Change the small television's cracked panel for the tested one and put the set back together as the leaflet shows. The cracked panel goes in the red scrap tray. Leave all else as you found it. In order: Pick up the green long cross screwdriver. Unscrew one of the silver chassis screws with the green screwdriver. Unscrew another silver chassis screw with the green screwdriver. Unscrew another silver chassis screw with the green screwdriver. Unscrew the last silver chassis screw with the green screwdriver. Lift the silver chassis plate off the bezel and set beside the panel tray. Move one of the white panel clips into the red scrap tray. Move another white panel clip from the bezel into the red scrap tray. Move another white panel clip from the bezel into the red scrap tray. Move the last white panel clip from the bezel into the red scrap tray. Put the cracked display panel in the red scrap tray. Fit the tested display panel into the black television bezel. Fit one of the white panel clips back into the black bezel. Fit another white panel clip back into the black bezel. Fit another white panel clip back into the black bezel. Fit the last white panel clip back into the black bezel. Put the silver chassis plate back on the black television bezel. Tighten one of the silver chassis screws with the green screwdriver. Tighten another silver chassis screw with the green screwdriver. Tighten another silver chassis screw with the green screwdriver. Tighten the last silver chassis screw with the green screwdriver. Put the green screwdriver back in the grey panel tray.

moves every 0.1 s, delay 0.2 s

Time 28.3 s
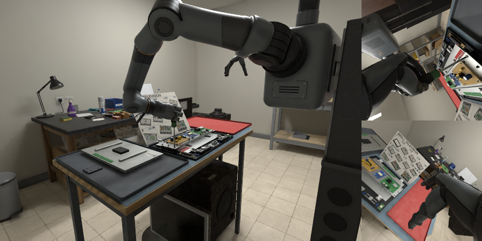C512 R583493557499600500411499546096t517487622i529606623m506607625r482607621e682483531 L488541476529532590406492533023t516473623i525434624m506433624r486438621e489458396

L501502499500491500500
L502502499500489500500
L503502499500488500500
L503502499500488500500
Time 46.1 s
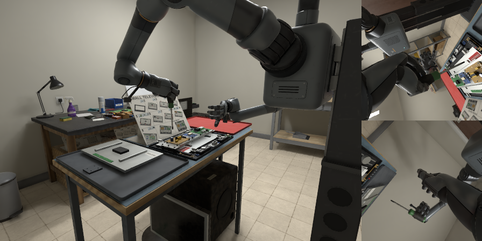C512 R527539481402501479521500402000t567595579i527581605m506585611r484579606e654528526 L485517466528539588406495533022t517474623i525436624m506434624r486439621e497441384

Rt511480513i500506511m500503503r500501502
Rt507449532i501515518m500509508r499507508
Rt481421542i502526514m500516511r499518513
Rt447412532i501518508m500515510r498521512
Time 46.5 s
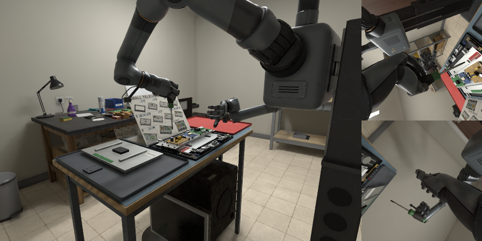C512 R527539481402501479521500402000t573586585i527585612m506586613r484580607e654528526 L485517466528539588406495533022t517474624i525436624m506434624r486439621e497441384

Rt448437514r499517507
Rt462464500m500506503
Rm500504501r500504501
R501500500t492495498r500503500
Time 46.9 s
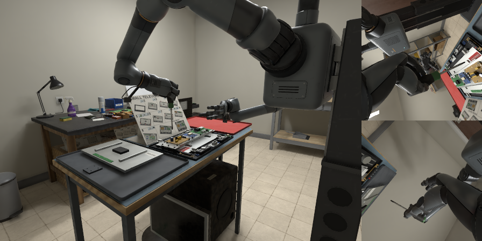C512 R527539481402501479521500402093t529495624i529606624m506603624r482603621e654528526 L485517466528539588406495533022t517474624i525436624m506434624r486439621e497441384

Rt496498499
R495500498t498508501i499495501m500494500r501493500
R485502494501500499500t499514502i499489501m500488500r501488500
R473504490501500498500t500517501i499489500r501488500
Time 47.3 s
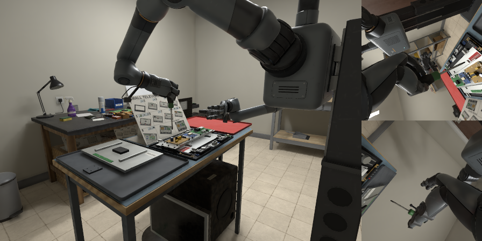C512 R527539481402501479521500402096t517488622i529604624m506606625r482606621e654528526 L485517466528539588406495533022t517474624i525436624m506434624r486439621e497441384

R463506487501500498500t500513500i499492499m500488500r501488500
R460506487502500498500t500511500i499493499m500488500r501488500
R463505488502500498500t500512500i499489500m500488500r501488500
R469504490502500498500t500515500i499489500m500488500r501488500
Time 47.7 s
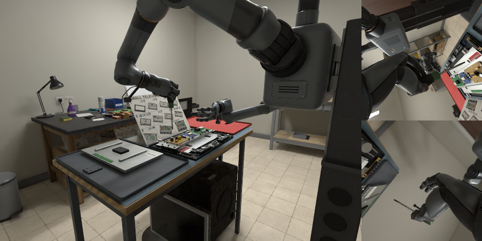C512 R514541477402503478522501402070t517506623i528591625m506592625r483591621e642530527 L485517466528539588406495533022t517474624i525436624m506434624r486439621e497441384

R474502492t500513500i499489500m500488500r501488500
R477501494i499488500m500488500r501490500
R480500496t500501500i500497500m500499500r500496500
R484500497t501514497i499491499m500496499r500497500
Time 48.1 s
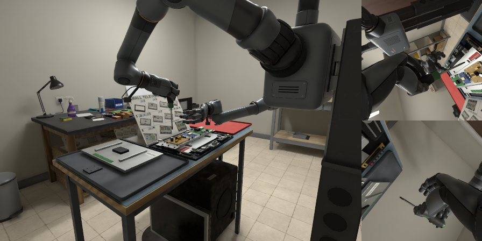C512 R500543472403505478522503402041t517521624i526578625m506577625r485576621e627531525 L485517466528539588406495533022t517474624i525436624m506434624r486439621e497441384

R489500497t500501500i500497500m500497500
R494500498t500509498i499492499m500494499
R498500499t499494501i500501500m500499500
Ri500501500m500499500
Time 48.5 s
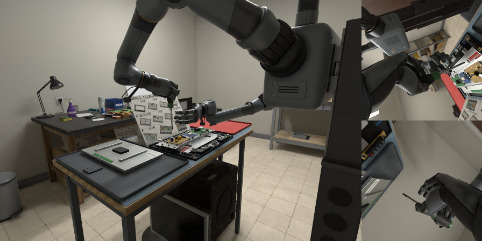C512 R494543471403505478522503402027t518528623i526570625m506572624r485571621e620531524 L484517466528539588406495533022t517474624i525436624m506434624r486439621e497441384

Rm500501500
hold
R499500500
R497500500
R495500499
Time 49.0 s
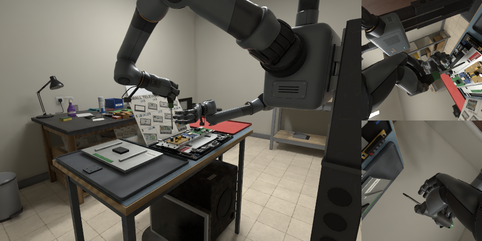C512 R493543471403506478522503402031t517523623i526570625m506571624r485571621e619531523 L485517466528539588406495533022t517474624i525436624m506434624r486439621e497441384

R494501499
R493501499
R494500499
R495500499
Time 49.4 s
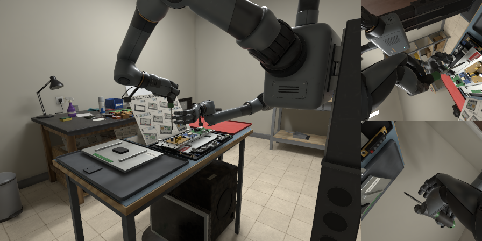C512 R491543471403506478522503402031t517523623i526570625m506571624r485571621e617531523 L485517466528539588406495533022t517474624i525436624m506434624r486439621e497441384

R496500499 Lt500494499r500501499
hold
R499500500
hold
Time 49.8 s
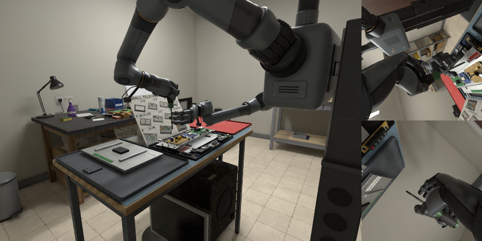C512 R489543470403506478522503402031t517523623i526570625m506571624r485571621e615531522 L485517466528539588406495533022t517474624i525436624m506434624r486439621e497441384

hold
hold
Rt500505500i500495500m500496500r500495500
hold
Rm500496500r500495500
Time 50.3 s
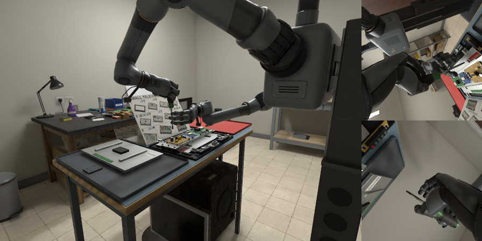C512 R488543470403506478522503402031t517523623i526570625m506571624r485571621e614531522 L485517466528539588406495533022t517474624i525436624m506434624r486439621e497441384

Rt500504500i500495500m500496500r500495500 Lr499500500
Ri500495500m500496500r500495500
Rt500503500i500495500m500496500r500495500
Rt500503500i500495500m500496500r500495500
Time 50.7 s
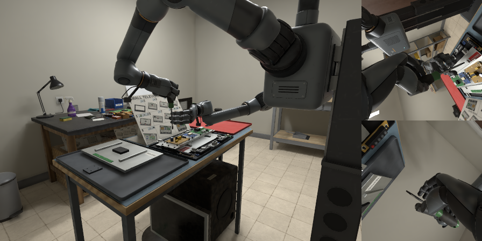C512 R488543470403506478522503402020t517529623i525564625m506566624r486564621e614531522 L485517466528539588406495533022t517474624i525436624m506434624r486439621e497441384

Rt500504500i500495500m500496500r500495500
Rt500504500i500495500m500496500r500495500
Rt500504500i499495500m500496500r500495500
Rt500504500i499495500m500496500r500495500
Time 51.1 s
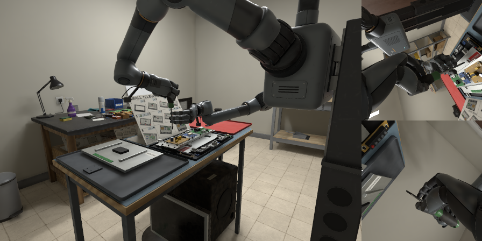C512 R488543470403506478522503402011t517532623i524558625m506561624r486558621e614531522 L485517466528539588406495533022t517474624i525436624m506434624r486438621e497441384

Rt500504500i500495500m500496500r500495500
Rt500499500m500496500r500499500
Ri500499499m500495500r500500499 Lt501494498i500502500m500503499
Rt500503499i500497499m500501500r500498499
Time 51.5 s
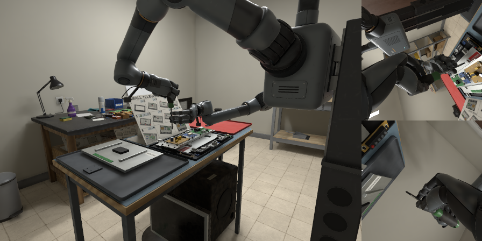C512 R488543470403506478522503402004t517535624i524554625m506556624r487554622e614531522 L485517466528539588406495533022t517474624i525436624m506434624r486438621e497441384

Rt501509498i500496499m500500499
Rt501514496i499493498m500500499
Rt502516496i499491497m500497499r500497499
Rt502514496r500496498
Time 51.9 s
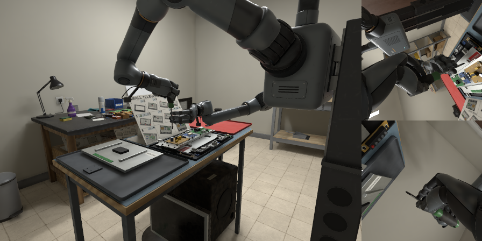C512 R488543470403506478522503402002t517535624i524553625m506555624r487554622e615531522 L485517466528539588406495533021t518473623i525437624m506434625r486438621e497441384

Lt499497500i500501500m500502500
Lt499500500i500501500m500501500
Lt500501500i500499500m500499500r500499500
Rr500497499 Lt500501500i500498500m500498500r500498500
Lt500502500i500497500m500497500r500497500
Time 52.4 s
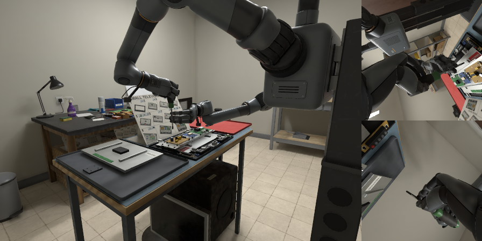C512 R488543470402505478522503402000t517536624i524552625m506554624r487554621e615531522 L485517466528539588406495533022t517474623i525437624m506434625r486438621e497441384

Lt500503500i500496500m500497500r500496500
Lt500509500i501489501m500492500r499490500
Lt500514500i501484501m500487500r498482500
Li501485500m500487500
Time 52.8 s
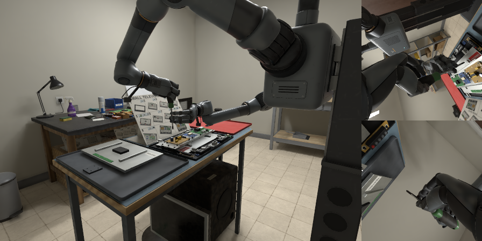C512 R488543470402506479522503402000t517536624i524552625m506554624r487553621e615531522 L485517466528539588406495533027t517476623i525434624m506431625r486435621e497441384

Lr499489500
Lt499503500
hold
hold
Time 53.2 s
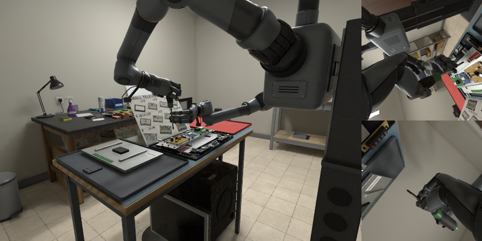C512 R488543470402506478522503402000t517537624i524552625m506554624r487553621e614531522 L485517466528539588406495533055t517489623i527418625m506417625r484418621e497441384

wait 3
L500501502503500498500t500504500i500495500m500495500r500495500
L500503504506500495500t500510500i501489500m500490500r499489500
L501505506509500493500t500515500i501487500m500485499r499487500
L501506508512500492500i501489500m500489500r499489500
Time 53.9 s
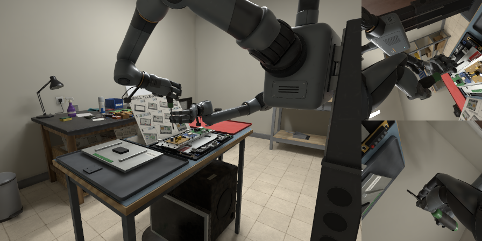C512 R489543470403506478522503402000t517537624i524552625m506554624r487553621e614531522 L485517466529537588406495533059t517491624i527416624m506416625r484416621e496441384

L501507509513500491500
L502508509513500490500m500498500
L502508509513500490500
Rt500513496m500498499 L502507509512500491500
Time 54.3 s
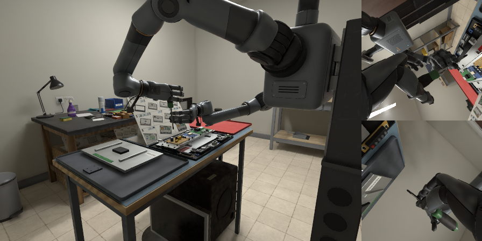C512 R488543470403506479522503402000t517537624i524552625m506554624r487553621e614531522 L485519469532519593405501533087t516506624i528402625m506401625r483402621e492449388

L504504511508500494500
L506501513
L507499515501500500500
L506498515
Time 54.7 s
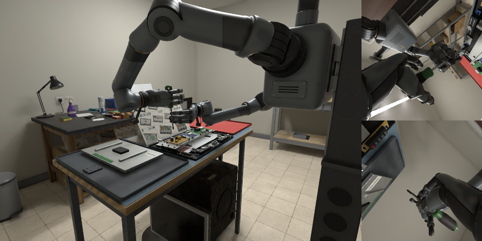C512 R488544470403506479522503402000t516537624i524552625m506554624r487553621e614531522 L486521474534499594406508534088t516506623i528401625m506401625r483401621e489458393

L505499515500500500500
L504499513
L503499510
L502499507
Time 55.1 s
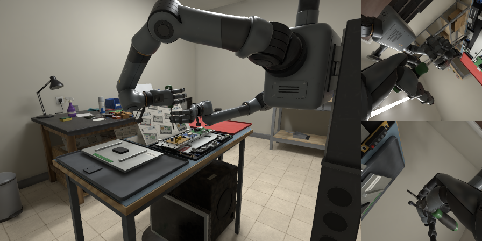C512 R489543470402506478522503402000t516537624i524552625m506554624r487553621e614531522 L489520480534498594406508534088t516506623i528401625m506401625r483401621e489459397

hold
L501500501
hold
hold
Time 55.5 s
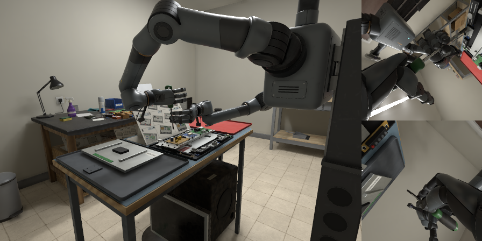C512 R488543470403506478522503402000t516537624i524552625m506554624r487553621e614531522 L489520484534498594406508534088t516506623i528401625m506401625r483401621e489459399

Li500502500m500504500r500504501
Li500504501
Lm500503501
Li500504501m500504500r500504500
Li500504501m500504500r500504500
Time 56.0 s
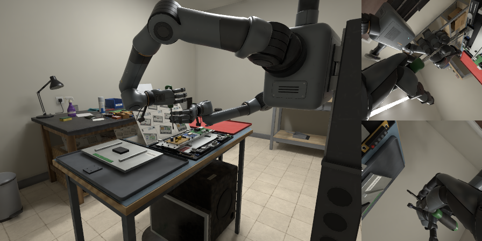C512 R488543470403506478522503402000t516537624i524552625m506554624r487553621e614531522 L490520484534498594406508534086t516506623i528404625m506404625r483404622e489459399

hold
Li500504500m500504500r500504500
Li500504500m500504500r500504500
Li500504500
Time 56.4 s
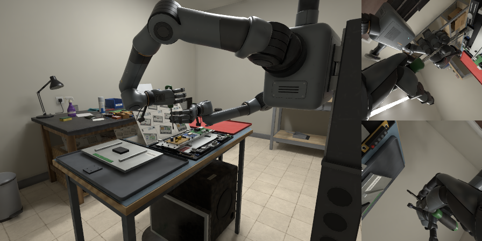C512 R488543470403506478522503402000t516537624i524552625m506554624r487553621e614531522 L490520484534498594406508534081t516506623i528408626m506408625r483408622e489459399

Li500504500m500504500r500504500
Li500504500m500504500r500504500
Li500504500
Li499507500m500507499r501507500
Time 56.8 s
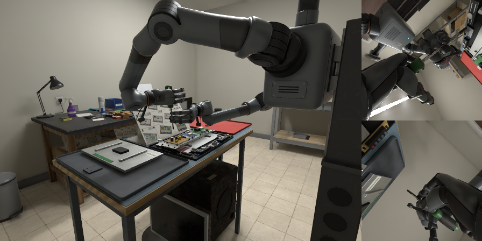C512 R488543470403506478522503402000t516537624i524552625m506554624r487553621e614531522 L490520484534498594406508534077t516506623i527413626m506413625r484413622e489459399

Li499507500m500507499r501507500
Li499507500m500507499r501507499
Li499507499m500507498r501507499
Li499507499m500507498r501507499
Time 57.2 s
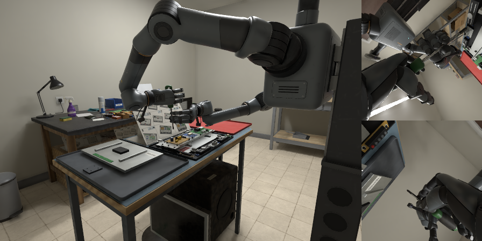C512 R488543470403506478522503402000t516537624i524552625m506554624r487553621e614531522 L490520484534498594406508534069t516506623i526421626m506420624r484420622e489459399

Li499507499m500507498r501507499
Li499507499m500507498r501507499
Lm500503501r500504501
Li500504500m500503501r500505499
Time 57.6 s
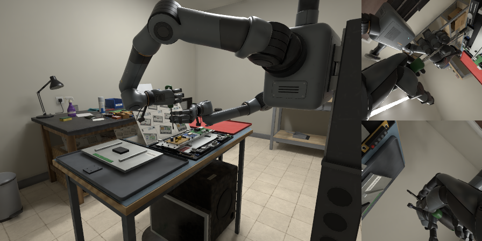C512 R488543470403506478522503402000t516537624i524552625m506554624r487553621e614531522 L490520484534498594406508534061t516506623i526429625m506428622r485428621e489459399

Rt502513496 Li499507498m500506497r501507498
Li499507498m500506497
Li499507498m500506497r501506498
Li499507498m500506497r501506498
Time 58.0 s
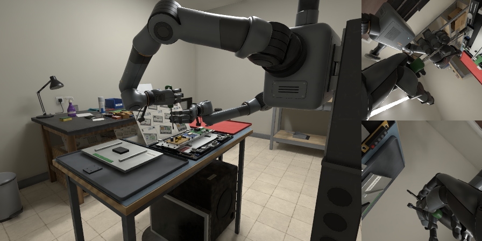C512 R488543470403506478522503402000t517537624i524552625m506554624r487553621e614531522 L490520484534498594406508534054t516506623i525436624m506434620r486436619e489459399

Li499507498m500506497r501506497
Li499507497m500506497r500506497
Li499506497m500506497r500506497
Li499506497m500506497r500506497
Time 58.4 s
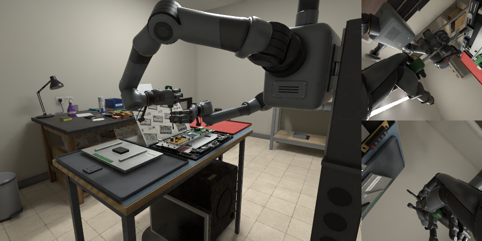C512 R488543470403506478522503402000t517537624i524552625m506554624r487553621e614531522 L490520484534498594406508534046t516506624i524445621m506441617r486443616e489459399

Li500506497m500505496r500506497
Li500506497m500505496r500506497
Li500506496m500505496r500506496
Li500506496m500505496r500505496
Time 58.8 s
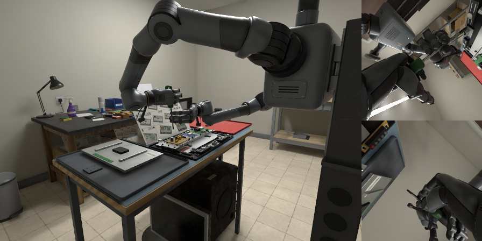C512 R488543470403506478522503402000t517537624i524552625m506554624r487553621e614531522 L490520484534498594406508534039t516506624i524452617m506448613r487450613e489459399

Li500506496m500505496r500505496
Li500506496m500505496r500505496
Li500505496m500505496r500505496
Li500505496m500504496r500505496
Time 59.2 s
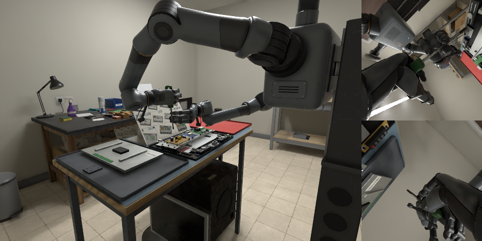C512 R488543470403506478522503402000t517537624i524552625m506554624r487553621e614531522 L490520484534498594406508534032t516506624i523459613m506454608r487457608e489459399

Li500504496m500504495r500505496
Lm500504495r500504496
Li500502497m500504495r500504495
Lm500504495r500504495
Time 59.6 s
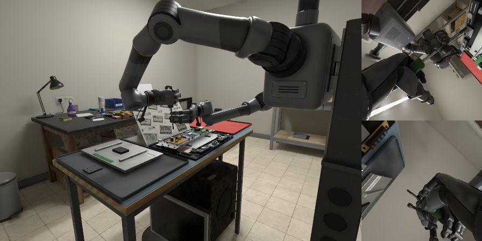C512 R488543470403506478522503402000t517537624i524552625m506554624r487553621e614531522 L490520484534498594406508534027t516506624i523465608m506460602r488463603e489459399

Li500502498m500504495r500504495
Li500501498m500503495r500504495
Li500501498m500503495r500504495
Lm500503495r500503495
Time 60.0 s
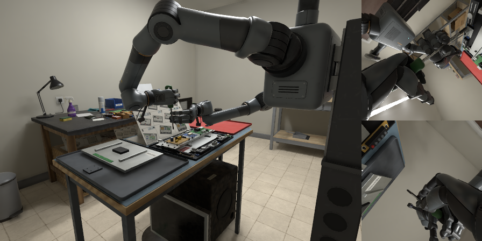C512 R488543470403506478522503402000t517537624i524552625m506554624r487553621e614531522 L490520484534498594406508534024t516506624i523467605m506464596r488467597e489459399

Li500501498m500503495r500503495
Lm500503495r500503495
Li500501498m500502495r500503495
Li500500498m500502495r500503495
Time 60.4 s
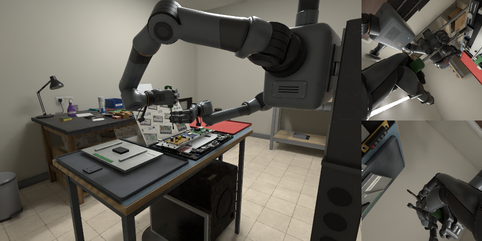C512 R488543470403506478522503402000t517537624i524552625m506554624r487553621e614531522 L490520484534498594406508534021t516506624i523468603m506468590r488471591e489459399

Li500500498m500502495r500503495
Li500500498m500502495r500502495
Li500501498m500501496r500502496
Rt500512495 Li500501498m500500497r500501497
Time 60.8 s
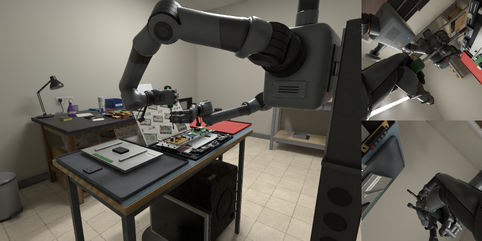C512 R488543470403506478522503402000t517537624i524552625m506554624r487553621e614531522 L490520484534498594406508534020t516506624i523469600m506471584r489475585e489459399

Li500501498m500499498r500500497
Li500500498m500499498
Rt502511497i499492497 Li500500498m500499498
Ri499494497 Li500500498m500499498r500499498
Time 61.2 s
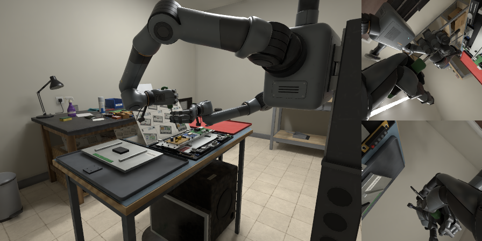C512 R488543470403506478522503402000t516541622i524550625m506552623r487552620e614531522 L490520484534498594406508534019t516506624i523470598m506471580r489476580e489459399

Rt502505499i500496498m500501500 Li500501496m500498496r500499496
Rt501502500i500497499r500501500 Li500501496m500498496r500499496
Ri500497499 Li500500496m500498496r500499496
Li500500496m500498496r500498496
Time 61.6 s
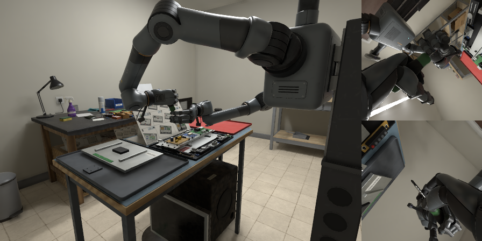C512 R488543470403506478522503402000t516542622i524551625m506553623r487552620e614531522 L490520484534498594406508534020t516506624i523470594m506469576r488475577e489459399

Li500500496m500498496r500498496
Li500500496m500498496r500498496
Li500500496m500498496r500498496
Ri500495499 Li500498497m500497496r500497497
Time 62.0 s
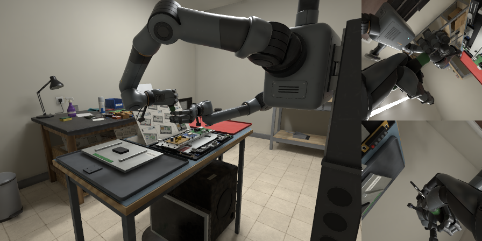C512 R488543470403506478522503402000t516541623i524551625m506553623r487553620e614531522 L490520484534498594406508534021t516506624i523470589m506467572r488473572e489459399

Li500499496r500498497
Li500499496m500497496r500497497
Rt502504499 Li500500495r500498496
Li500499496m500498496r500497496
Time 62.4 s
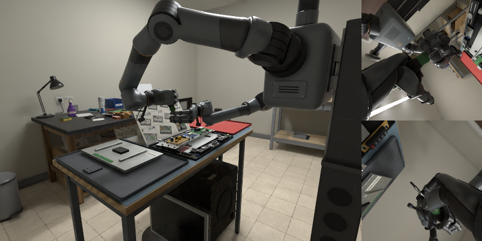C512 R488543470403506478522503402000t516540623i524551625m506553623r487553621e614531522 L490520484534498594406508534022t516506624i523469584m506465571r488470568e489459399

Rm500499501 Li500499496m500498495r500497497
Li500499496r500497497
Rm500499500 Li500499496r500497497
Ri500495498 Li500498496m500498494r500497497
Li500498497r500497497
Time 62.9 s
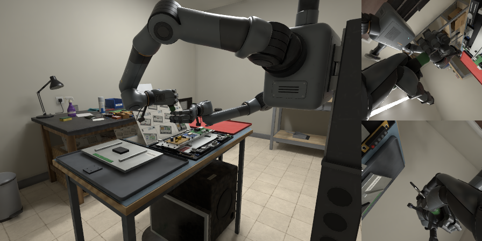C512 R488543470403506478522503402000t516540623i524550625m506553624r487553621e614531522 L490520484534498594406508534023t516506624i523468578m506465570r487466563e489459399

Li500498497r500497497
Li500498496m500498495
Lm500498496r500497497
Rr500501500 Li500498496m500497496
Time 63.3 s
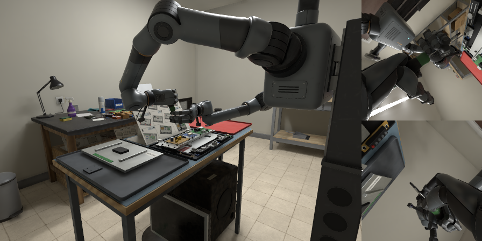C512 R488543470403506478522503402000t516540623i524550625m506552624r487553621e614531522 L490520484534499594406508534024t516506624i524465573m506465569r487464561e489459399

Rt501496500i500505501m500508501r499506501 Li500498497m500497497
Rt500480501i502523502m500521502r498517502
Rt501471501i503532501m500532501r497528501 Lm500497497r500499499
Rt500472500i503529499m500525500r498523500 Lr500498498
Ri502518498m500516499 Lr500497497
Rr499508499 Lm500498496
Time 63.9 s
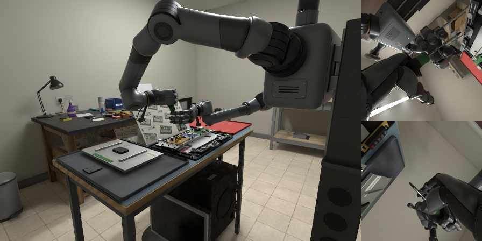C512 R488543470403506478522503402028t517525624i525568627m506571626r486569622e614531522 L490520484534498594406508534025t516506624i524464572m506464569r487463560e489459399

Rm500502500 Lm500498495r500498496
Lr500498495
Rt500499500
hold
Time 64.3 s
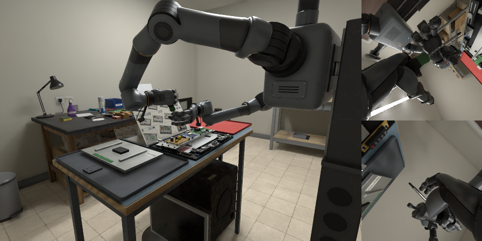C512 R488543470403506478522503402062t517508623i527586625m506586625r484585621e614531522 L490520484534498594406508534025t516506624i524464572m506464569r487463560e489459399

hold
hold
R508499502
R517499503
R526498505
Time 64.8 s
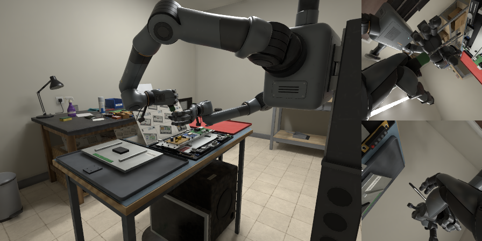C512 R489543470403506478522503402063t516507623i527586625m506586625r484586621e615531522 L489520484534498594406508534025t516506624i524464572m506464569r487463559e489459399

R531498507
R533498509
R532497510499500500500
R530495512497503498500
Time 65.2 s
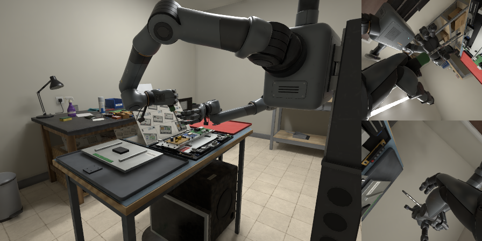C512 R500543473402506479521503402063t516507623i527586625m506586625r484586621e625531525 L490520484534498594406508534025t516506624i524464572m506464569r487463559e489459399

R529493514495506495500
R528492516493509493500
R527491518491511492500
R526492520490511492500
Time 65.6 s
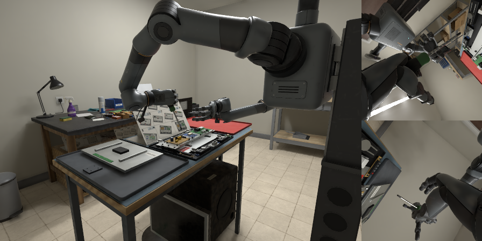C512 R514540479402510485515497401063t516507623i527586625m506586625r484586621e640529528 L489520484534498594406508534025t516506624i524464572m506464569r487463559e489459399

R525492522490512491500
R524491521491512491500
R524491521491512492500
R524492520490512492500
